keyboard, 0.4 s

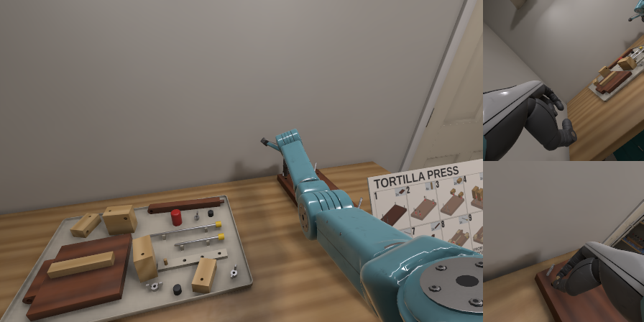R 178 456 750, -15 97 21, 72 -4 70, 0, tips 15 36 125, 16 54 126, 7 44 68. L -500 292 -97, -12 87 48, 22 50 -84, 12, tips 18 -28 106, 18 -66 107, 7 -43 74. Base. Head -44 29. Camera 516, 0 48 88, 100 0 0

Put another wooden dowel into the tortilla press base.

R> f4 k1
